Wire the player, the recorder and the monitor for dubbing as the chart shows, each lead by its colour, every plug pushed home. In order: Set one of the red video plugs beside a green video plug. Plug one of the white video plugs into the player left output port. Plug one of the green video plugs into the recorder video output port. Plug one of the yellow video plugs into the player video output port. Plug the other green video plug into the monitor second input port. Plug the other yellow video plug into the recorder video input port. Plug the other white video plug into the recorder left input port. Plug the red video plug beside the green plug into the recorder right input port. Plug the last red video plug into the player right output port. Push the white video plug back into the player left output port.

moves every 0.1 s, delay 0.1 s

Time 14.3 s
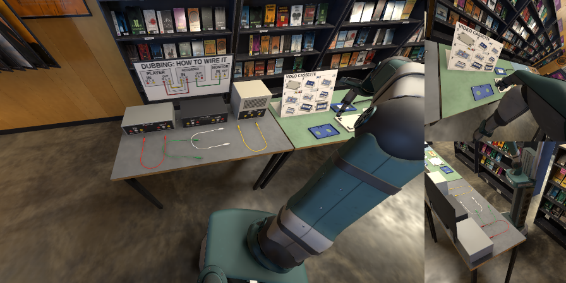C552 R646605379501600500565500576096t515488623i521606624m504606625e573543288 E506552

hold
Rm500498500
Ri498500500m500481499
Ri496500500m500456485
Ri495500500m501445462
Rm502459456
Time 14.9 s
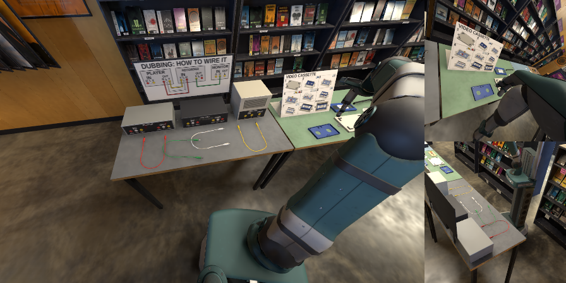C552 R646605379501600500565500576092t515488623i519605624m504584623e573543288 E506552

Ri498500500m502482469
Rm501496487
Rm500499494
Rt500501500i499499500m500500495
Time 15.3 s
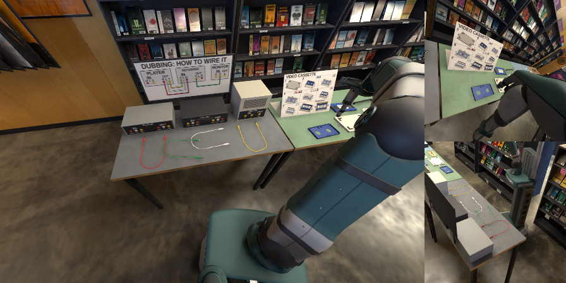C552 R646605379501600500565500576072t515488623i516605624m506544578e573543288 E506552

R496501503500499500500t500511501i499489501
R489503509500497499500t500514501
R484504514500495499500t500515501i500486501
R482504515499494499500t500513500i501487500
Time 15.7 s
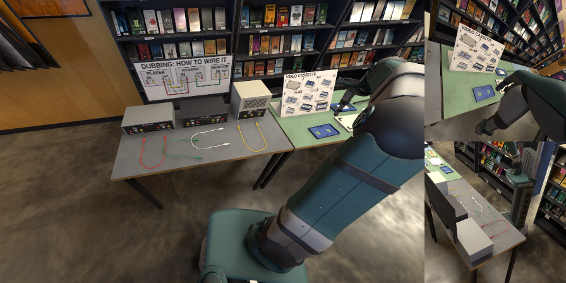C552 R644606381501600500563500578055t515499624i515595625m506544574e572543288 E506552

R483504515499494499500t500513500i501487500
R483504515500494499500t500513500i500488500
R482504515500495499500t500512500i500488500
R480504515500494499500t500510500i500490500
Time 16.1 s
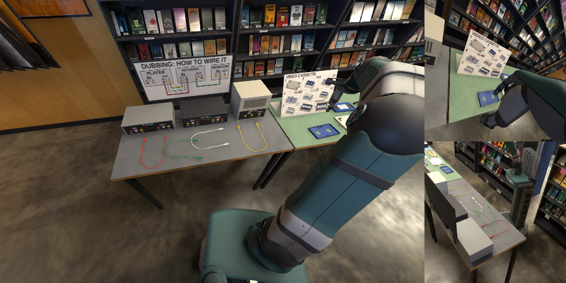C552 R637607387503600499556499583031t515515624i515578625m506544574e571544290 E506552

R479504515500494499500t500507500i500495500
R478504515500494499500t500502500i500497500
R477504516500493499500t500499500
R476504516500493499500t501507498i501490498m500500499
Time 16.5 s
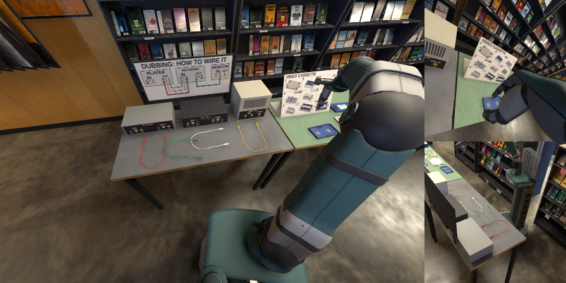C552 R629609393504600499549499587020t515522624i516571625m506544574e569544292 E506552

R475505516500493499500t500501500i500499500m500500501
R473505516500493499500t500509498i500492498m500500499
R471505516500492498500t499498501i499504501m500500501
R469505516500492498500
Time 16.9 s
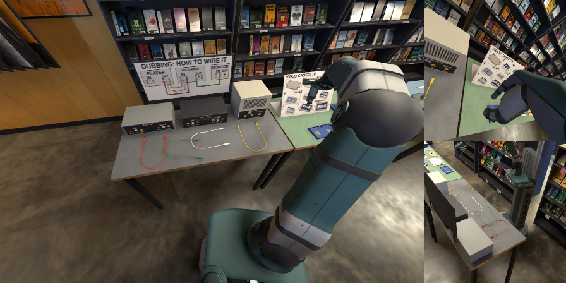C552 R619611399507600499539498592011t515528623i516565624m506543574e567544294 E506552

R467505516500492499500
R466505517500492499500t500498500
R465506516500491498500
R465507515500491498500
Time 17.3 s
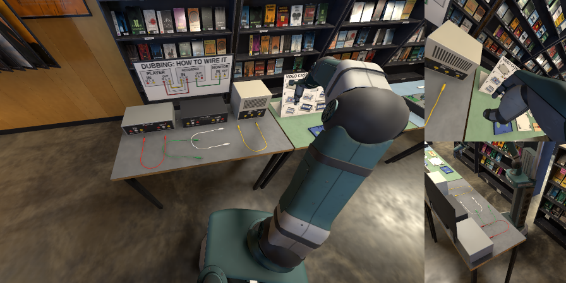C552 R606613406509600500528498596017t515524624i515569625m506544574e564545296 E506552

R464507514500491498500
R462507514500490498500
R459507513500490498500
R455507513500489498500
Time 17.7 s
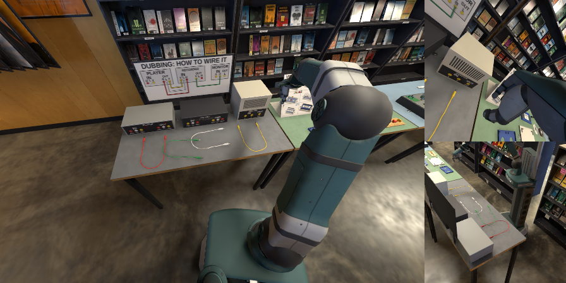C552 R594616411512599501516497599018t515524624i515569625m506544575e560545299 E506552

R453507512501489498500
R451508512501489498500
R450508510501489498500
R450509509500488498500
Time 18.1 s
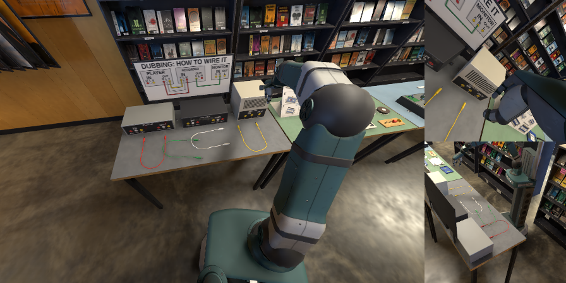C552 R573619416515599504499496600018t515524624i515569625m506544575e555546301 E506552

R449509507500488498500
R447509506501488498500
R445508504501488498500
R444508503501487498500
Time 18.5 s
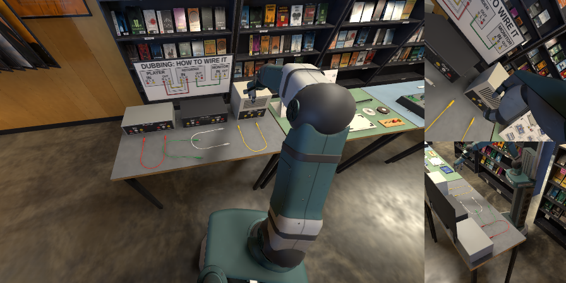C552 R553623419517598507482496598018t515524624i515569625m506544575e550546303 E506552

R443508501501487498500
R441509498501487498500
R441510495501487498500
R442511493502487498500
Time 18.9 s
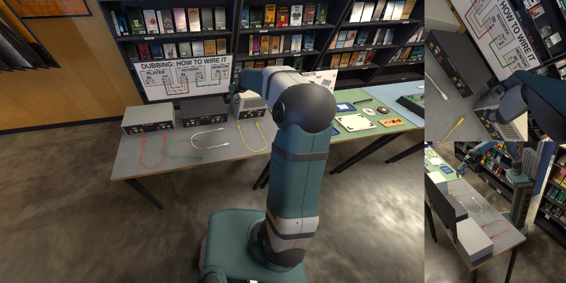C552 R533626420519598511466496594018t515524624i515569625m506544575e543547304 E506552

R442510492502487498500
R442509489502487498500
R442508487501486498500
R442509486501486498500
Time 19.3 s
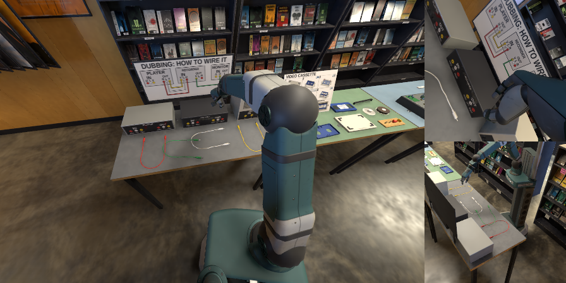C552 R508630416520596518447495585018t515524624i515569625m506544575e537548304 E506552

R442510484502487498500
R443511481502487498500
R444510478502487498500
R446509477502487498500
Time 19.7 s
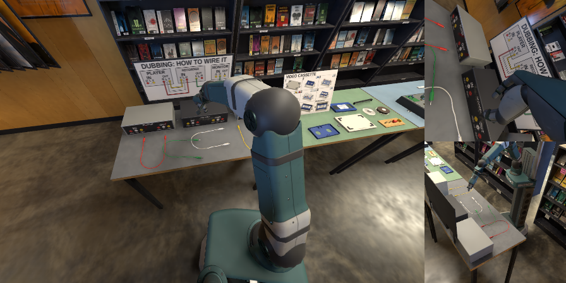C552 R485634410519595524432495573018t515524624i515569625m506544575e529549304 E506552

R448508475502487498500
R450508473502487498500
R451509471502487498500
R453510469502488499500
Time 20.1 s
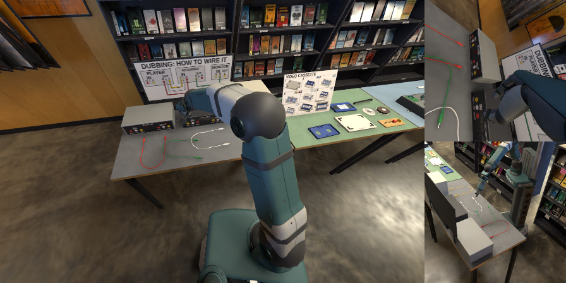C552 R465638400517594530419496559018t515524624i515569625m506544575e523550302 E506552

R455510469502488499500
R457508468502488499500
R457507468502488499500
R458507467502488499500
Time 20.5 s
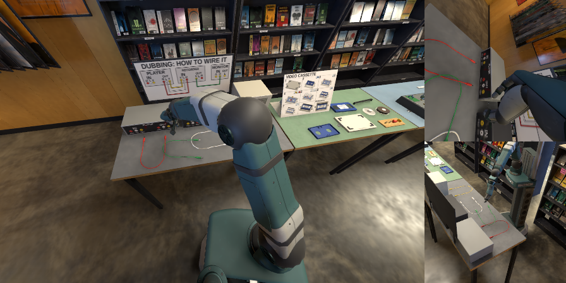C552 R449641390514593535411496546018t515524624i515569625m506544575e516551299 E506552

R460508466502488499500
R463508464502489499500
R466508464502489499500
R467508465502489499500
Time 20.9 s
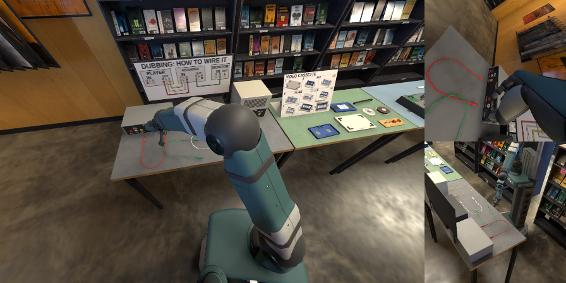C552 R431644375509591540404497529018t515524624i515569625m506544575e510552296 E506552

R469508465502490500500
R471506465502490500500
R473505465502490500500
R475505466502491500500
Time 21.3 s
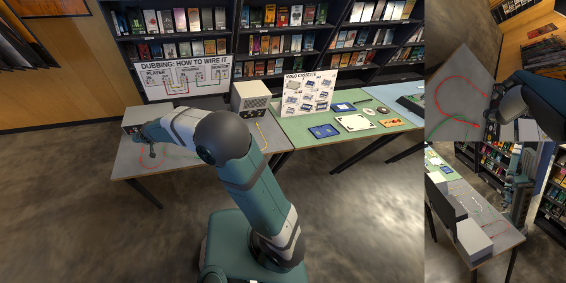C552 R419647361504590544401497514018t515524624i515569625m506544575e506553292 E506552

R477505468502491500500
R479505468502492499500
R481505469501492499500
R482505469501492500500
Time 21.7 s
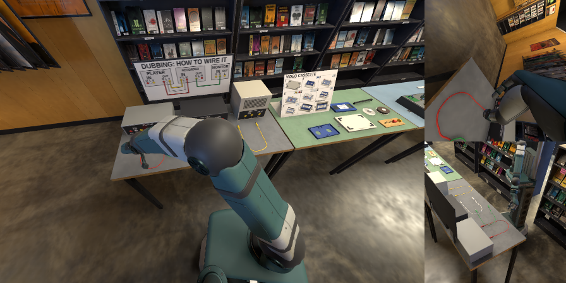C552 R411649350499588547400498503018t515524624i515569625m506544575e502553288 E506552

R483505470502492500500
R484504470502493500500
R486504472501493500500
R487505473501494500500
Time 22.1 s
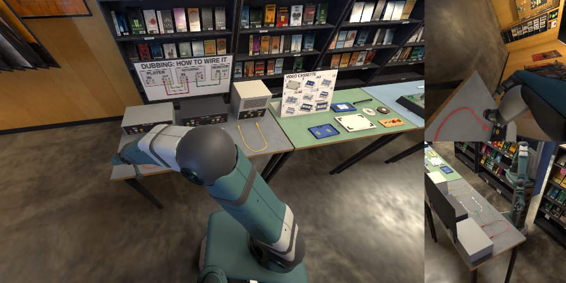C552 R403651337494587549400498491018t515524624i515569625m506544575e499554284 E506552

R488505474501494500500
R488504474501494500500
R489503475502494500500
R490503476502494500500
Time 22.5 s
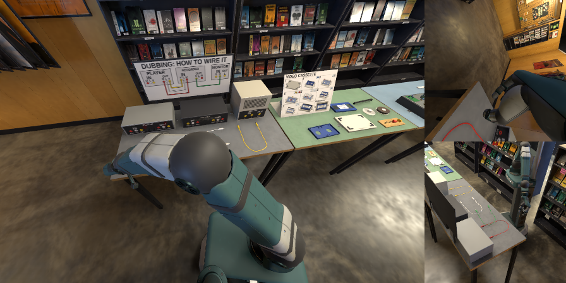C552 R398653327490586550402499483018t515524624i515569625m506544575e497554281 E506552

R490502477501494500500
R491502477501494500500
R492503477501495500500
R493504478501495500500
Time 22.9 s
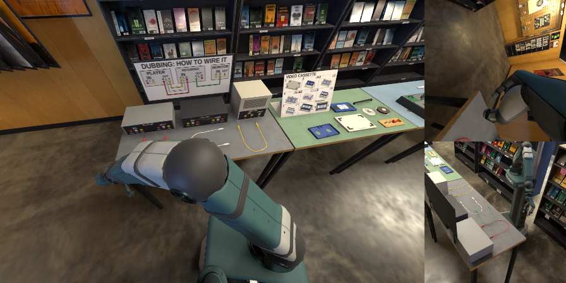C552 R394654319487585551403499475018t515524624i515569625m506544575e495555278 E506552

R493503478501495500500
R493503478501495500500
R494502483501496500500
R497501491
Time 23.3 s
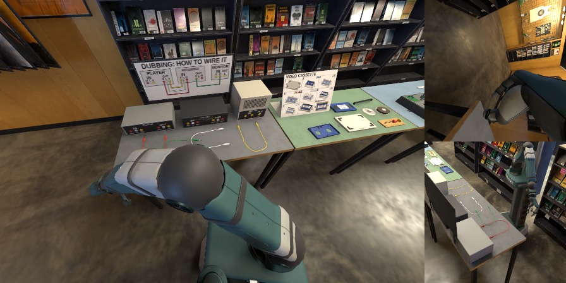C552 R391655309483584551405500468018t515524624i515569625m506544575e493555275 E506552

hold
hold
hold
B502500496
B508500485
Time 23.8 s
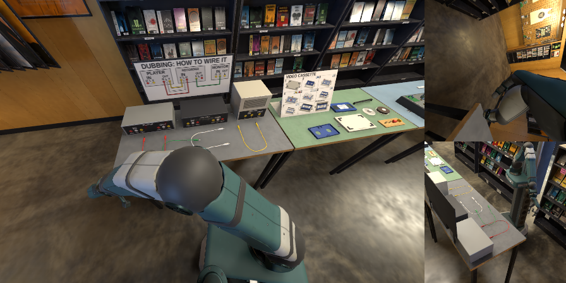C552 R390656308482584551406500467018t515524624i515569625m506544575e493555274 E506552

B516500469
R501500503 B524499453
R501500503 B531498441
R501500502 B536498432
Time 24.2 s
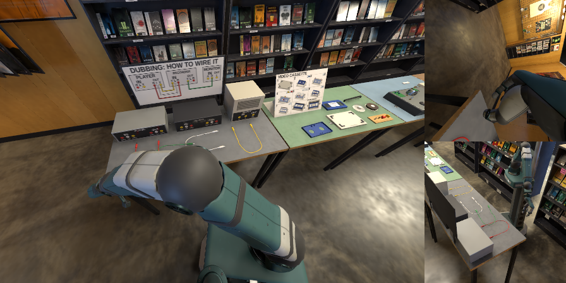C552 R391656308482584551406500467018t515524624i515569625m506544575e493555275 E506552

R501500501 B539497427
B540497423
B539497425
B537498430
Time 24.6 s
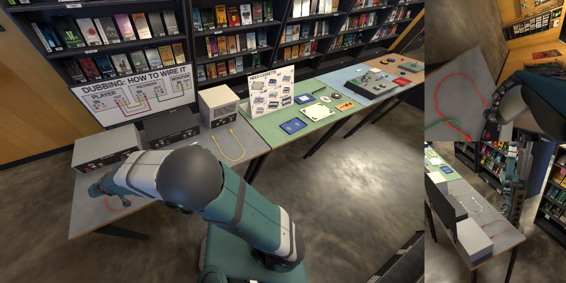C552 R391656309482584551406500467018t515524624i515569625m506544575e494555278 E506552

B533498438
B527498448
B520499461
R500499498 B512499478
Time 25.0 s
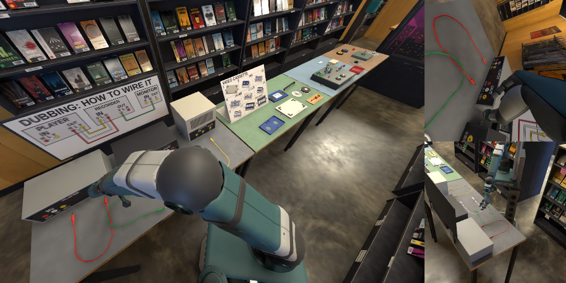C552 R391656308482584551406500467018t515524624i515569625m506544575e494555276 E506552

B507500495
R500500498 B509500512
B520500530
R500500501 B532501547
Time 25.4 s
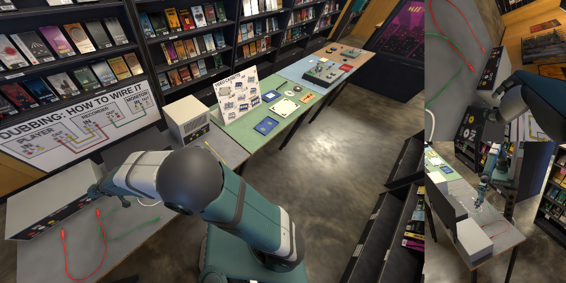C552 R390655308482584551406500467018t515524624i515569625m506544575e493555275 E506552

R500500502 B541502561
R499500499 B547503570
B550503573
B549503571
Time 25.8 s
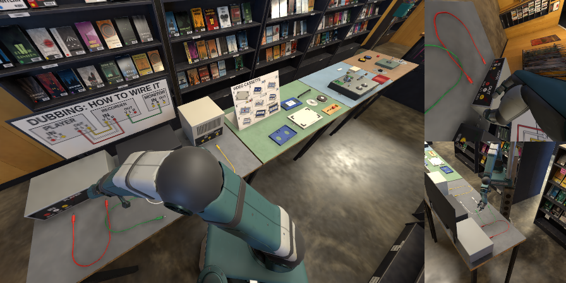C552 R390656308482584551406500467018t515524624i515569625m506544575e493555274 E506552

R500500501500500500500 B544503564
R500500499 B536502553
B526501537
R501500500 B513501519
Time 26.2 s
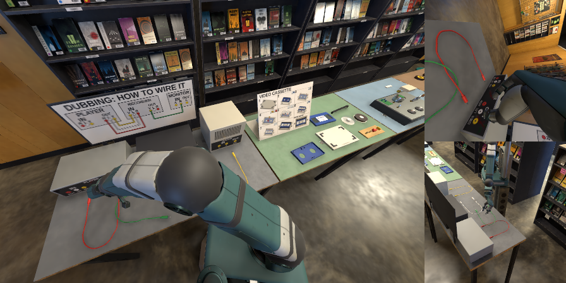C552 R390656307482584551406500467018t515524624i515569625m506544575e493555274 E506552

hold
R501499500
hold
hold
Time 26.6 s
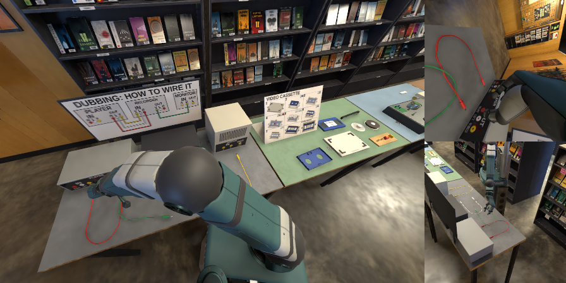C552 R390656308482584551406500467018t515524624i515569625m506544575e493555275 E506552

R500500500
hold
hold
hold
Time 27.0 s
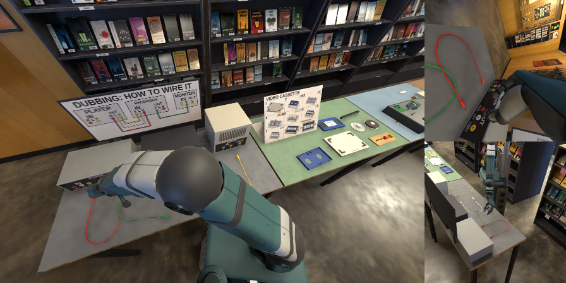C552 R390656308482584551406500467018t515524624i515569625m506544575e493555274 E506552

R499505501 B500500500
R497511502499501500500
R496518504
R495521505499502500500
